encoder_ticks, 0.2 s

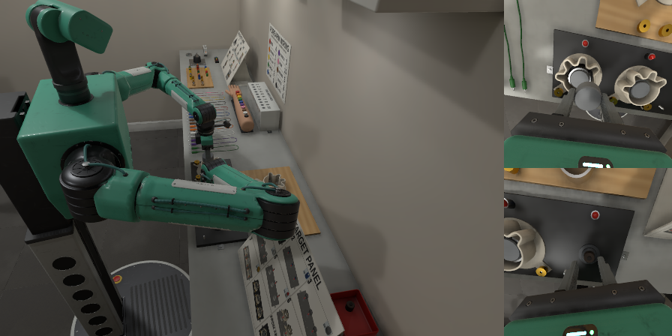R joints 85 26 -115 123 -109 70 -87, 388 -63 56, 0 0 -100, 15 -99 -1, 38. L joints 68 58 -86 128 71 -85 62, 429 238 102, 0 0 -100, -15 -99 0, 49. Torso joints 688. Base. Camera 215 -825 900, 29 73 -62, 94 -34 3
3020,2341,742,3449,809,2844,1061,38,2819,2705,1067,3501,2857,1076,2748,49,688,0,0,2048

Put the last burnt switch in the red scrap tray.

3018,2341,740,3448,805,2843,1061,38,2819,2705,1067,3501,2858,1076,2748,39,688,0,0,2048
